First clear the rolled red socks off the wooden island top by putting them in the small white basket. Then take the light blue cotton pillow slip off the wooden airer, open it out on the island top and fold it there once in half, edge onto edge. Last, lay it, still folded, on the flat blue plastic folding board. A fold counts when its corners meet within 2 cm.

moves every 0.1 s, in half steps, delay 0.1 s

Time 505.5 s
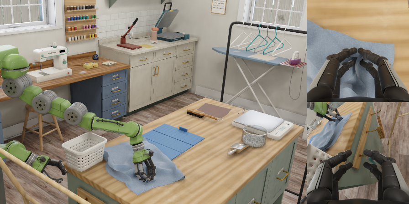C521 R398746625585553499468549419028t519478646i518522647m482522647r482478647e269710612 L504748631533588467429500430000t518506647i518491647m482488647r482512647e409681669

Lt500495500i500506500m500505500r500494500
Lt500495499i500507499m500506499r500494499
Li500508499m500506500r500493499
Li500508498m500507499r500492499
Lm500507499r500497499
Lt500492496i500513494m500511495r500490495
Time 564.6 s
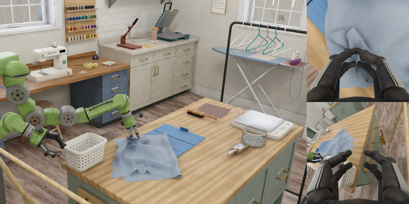C521 R398709625585553499468549419028t519478646i518522647m482522647r482478647e278711614 L483742730535594506517500401000t518502646i518494647m482489643r482505642e388701704

L470502505
L471502507e484518501
Re504502501 L473502506e484518503
L476502505
L482500501
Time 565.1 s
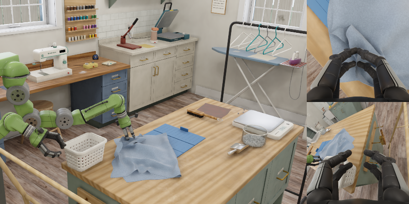C521 R398709625585553499468549419028t519478646i518522647m482522647r482478647e278712614 L476743731535594506517500401000t518502646i518494647m482489643r482505642e383705704

L488500501
L494498500
hold
hold
hold
hold
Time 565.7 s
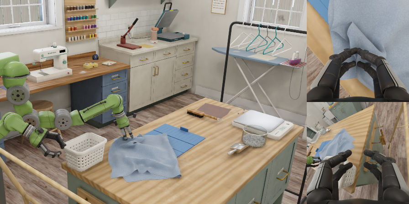C521 R398709625585553499468549419028t519478646i518522647m482522647r482478647e278712614 L475744731534594506517500401000t518502646i518494647m482489643r482505642e383706704

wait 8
L496490501
L497484503
L497474505
L498468507
L498464509
L498466507
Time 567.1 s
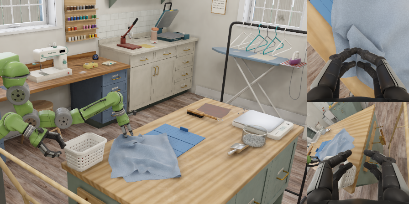C521 R398709625585553499468549419028t519478646i518522647m482522647r482478647e278712614 L475739733534594506517500401000t518502646i518494647m482489643r482505642e384703705

L498464507
L498466507
L497472505
L499480502
hold
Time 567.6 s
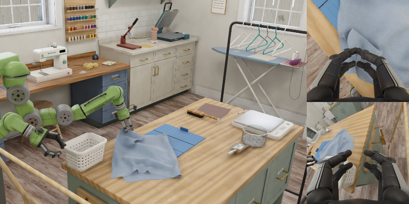C521 R398709625585553499468549419028t519478646i518522647m482522647r482478647e278712614 L475731734534594506517500401000t518502646i518494647m482489643r482505642e385699706

L498494501
hold
hold
L496498499
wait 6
L497502505507498510500
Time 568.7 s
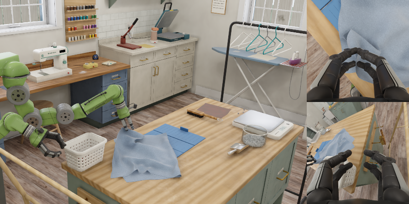C521 R398709625585553499468549419028t519478646i518522647m482522647r482478647e278712614 L475730734534594506517500401000t518502646i518494647m482489643r482505642e385698706

L497508509514496519500
L497512511520496525500
L495514512521494529500m500536476
L497512511523494529500
L497512511522494527500r500467476
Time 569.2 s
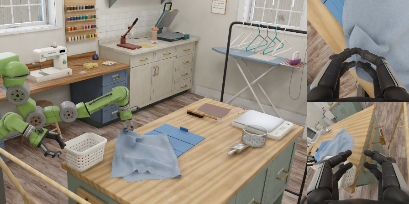C521 R398709625585553499468549419028t519478646i518522647m482522647r482478647e278712614 L474734738515597521519518403000t518502646i518494647m482489643r482504642e394692704

L496512514523494529500
L496512514523494529500
L495512512521496527500
L495510510519496522500
L495504506512498511500
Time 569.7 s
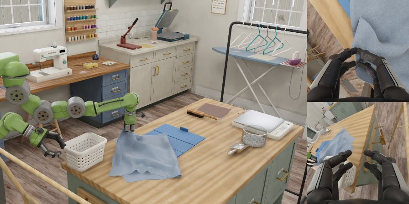C521 R398709625585553499468549419028t519478646i518522647m482522647r482478647e278712614 L473738741489592539516540410000t518502646i518494647m482489643r482504642e405683702

hold
hold
L496496499500500500500
hold
hold
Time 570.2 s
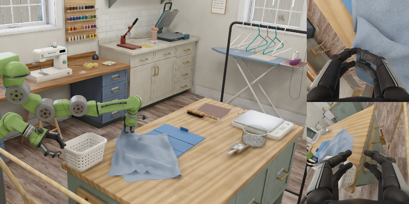C521 R398709625585553499468549419028t519478646i518522647m482522647r482478647e278712614 L473738742486590542515544411000t518502646i518494647m482489643r482504642e406683701

hold
hold
hold
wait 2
L489500497
L480502495
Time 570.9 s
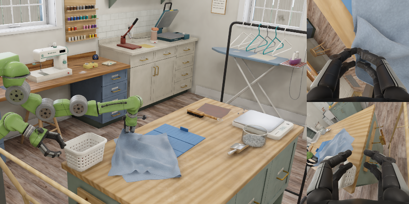C521 R398709625585553499468549419028t519478646i518522647m482522647r482478647e278712614 L473738742486590542515544411000t518502646i518494647m482489643r482504642e405683701

L476504495
L476502495
L474504495
L476504495
L485506490498500501500
